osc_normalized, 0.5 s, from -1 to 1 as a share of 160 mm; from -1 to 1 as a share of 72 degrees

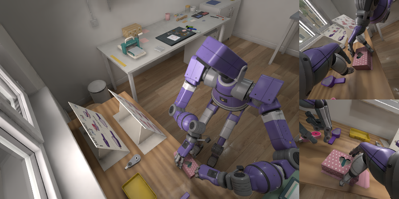R 510 29 40, 11 27 -96, 95 -31 2, 96, tips 15 -9 124, 21 102 125, 4 102 125, -13 103 122. L 549 130 98, 4 -24 -97, -15 96 -24, 7, tips 15 -31 125, 16 -63 126, 6 -44 74, -10 -40 66. Base. Camera 896 188 1001, -47 -50 -73, -66 74 -9

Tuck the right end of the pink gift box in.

[-0.039, -0.110, 0.250, -0.064, -0.052, 0.264, -1.00, 0.000, 0.000, 0.000, 0.000, 0.000, 0.000, 0.000, 0.000, 0.000, 0.000, 0.000, 0.000, -0.037, -0.095, -0.025, -0.004, 0.070, 0.187, 0.84, 0.000, 0.000, 0.000, 0.000, 0.000, 0.000, 0.000, 0.000, 0.000, 0.000, 0.000, 0.000, 0.000, 0.000, 0.000]
